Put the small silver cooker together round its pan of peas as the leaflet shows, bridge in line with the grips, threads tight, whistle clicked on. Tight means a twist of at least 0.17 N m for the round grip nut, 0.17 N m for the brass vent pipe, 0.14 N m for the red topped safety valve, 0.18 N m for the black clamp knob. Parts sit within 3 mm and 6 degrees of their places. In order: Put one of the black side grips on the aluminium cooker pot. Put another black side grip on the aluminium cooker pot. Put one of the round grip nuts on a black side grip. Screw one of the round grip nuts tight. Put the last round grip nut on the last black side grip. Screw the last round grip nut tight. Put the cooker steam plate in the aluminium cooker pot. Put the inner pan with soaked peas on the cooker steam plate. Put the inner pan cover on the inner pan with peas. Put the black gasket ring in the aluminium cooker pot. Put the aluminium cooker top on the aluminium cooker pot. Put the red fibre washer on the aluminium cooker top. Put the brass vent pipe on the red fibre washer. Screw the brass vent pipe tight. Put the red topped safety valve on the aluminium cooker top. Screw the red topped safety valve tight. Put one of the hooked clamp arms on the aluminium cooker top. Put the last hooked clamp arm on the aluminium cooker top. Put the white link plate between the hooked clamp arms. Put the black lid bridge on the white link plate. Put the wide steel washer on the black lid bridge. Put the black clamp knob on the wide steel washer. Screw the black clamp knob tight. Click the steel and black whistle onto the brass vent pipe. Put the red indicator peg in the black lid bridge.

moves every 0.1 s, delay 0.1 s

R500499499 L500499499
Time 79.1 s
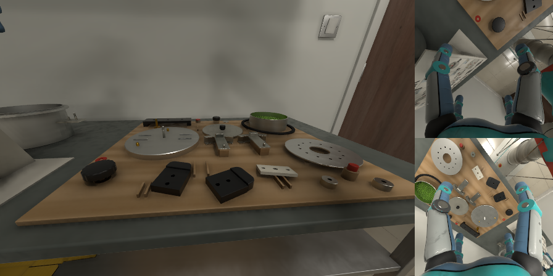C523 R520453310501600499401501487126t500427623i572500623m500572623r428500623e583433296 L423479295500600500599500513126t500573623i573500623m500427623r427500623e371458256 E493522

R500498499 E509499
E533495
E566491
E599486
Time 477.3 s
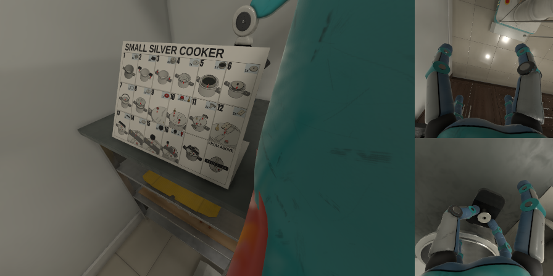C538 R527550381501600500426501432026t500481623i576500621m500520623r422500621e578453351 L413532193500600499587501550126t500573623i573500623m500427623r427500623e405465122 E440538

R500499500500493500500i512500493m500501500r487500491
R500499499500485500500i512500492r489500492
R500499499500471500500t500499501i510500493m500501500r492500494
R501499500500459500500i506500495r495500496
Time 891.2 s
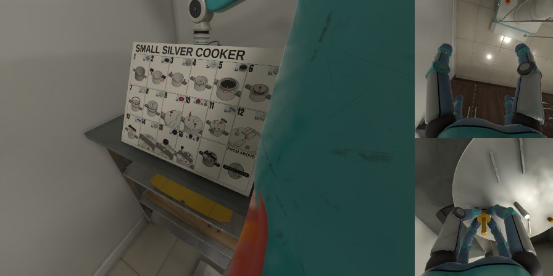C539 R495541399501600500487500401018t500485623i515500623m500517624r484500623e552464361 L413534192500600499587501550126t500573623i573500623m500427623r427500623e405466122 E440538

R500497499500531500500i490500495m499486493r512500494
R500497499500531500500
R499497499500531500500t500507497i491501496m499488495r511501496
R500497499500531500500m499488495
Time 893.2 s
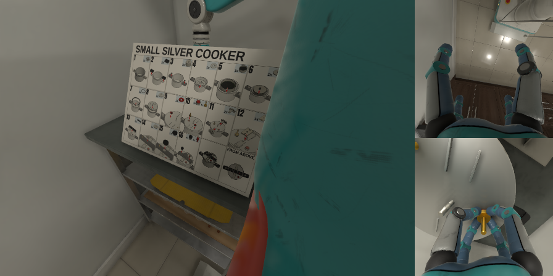C539 R494541399500600498437501578018t500485623i515500623m500516624r484500623e552463361 L413535192500600499587501550126t500573623i573500623m500427623r427500623e405466122 E440538

R500497500500531500500m499487494
R500497500500531500500i489500495m499486493
R500497499500531500500m499486493r513500493
R500497499500531500500t500510495m499486493r514500493
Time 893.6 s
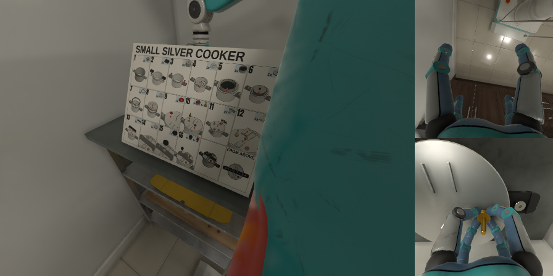C539 R495541399500600498479502598018t500485624i515500623m500516624r484500623e551463361 L413535192500600499587501550126t500573623i573500623m500427623r427500623e405466122 E440538

R500497499501531500500m499486493
R500497499501531500500i488500494m499485493
R500497499500531500500m499485493e497496500
R500497499500531500500m499485492r515500492
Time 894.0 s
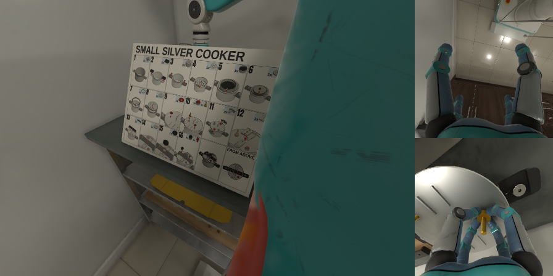C539 R495541399499600499526501597018t500485623i515500623m500516624r484500623e551463361 L413535192500600499587501550126t500573623i573500623m500427623r427500623e405466122 E440538

R500496499500531500500
R500496499500531500500
R500497500500531500500
R499497500500531500500
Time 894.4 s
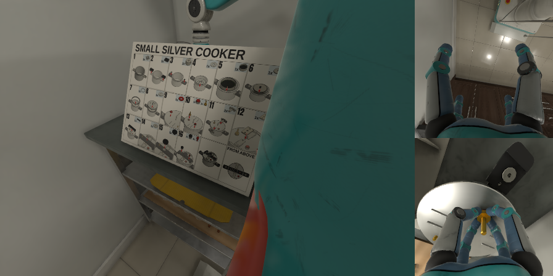C539 R495541399499600500566501575018t500485623i515500623m500516624r484500623e551461361 L413534192500600499587501550126t500573623i573500623m500427623r427500623e405466122 E440538

R499497500500531500500
R499497500500531500500
R499497500500529500500m499485492
R499497499500518500500m499485492
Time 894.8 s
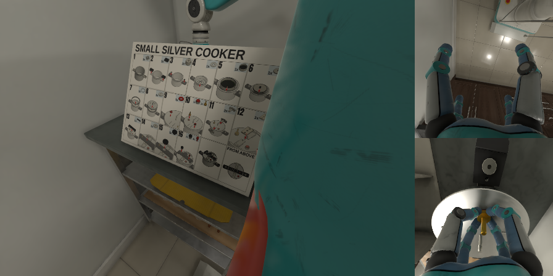C539 R495541399500600500593501537018t500485623i515500623m500516624r484500623e550461361 L413534192499600499587501550126t500573623i573500623m500427623r427500623e405466122 E440538

Rm499485492
Rm499485492
Rm499485492
Rm499485493
Rm499485493
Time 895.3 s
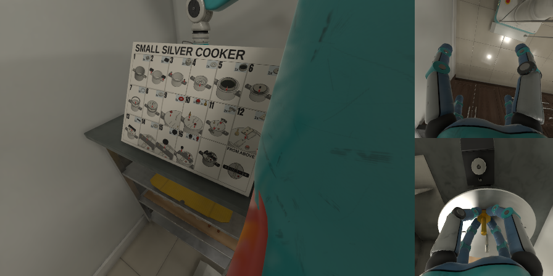C539 R495541399500600500598500521018t500485623i515500623m500516624r484500623e550461361 L413534192500600499587501550126t500573623i573500623m500427623r427500623e405466122 E440538

Rm499485493
Rm499484492
Rm499484492
Rt500508496i490500495m499487494r512500494
Rt500503498i496500498m500495498r505500498
Rt500499500i501500500m500501500r499500500
Rt500498500i502500500m500502500r498500500
Rt500497500i503500500m500503500r497500500
Rt500496500i504500500m500503500r496500500
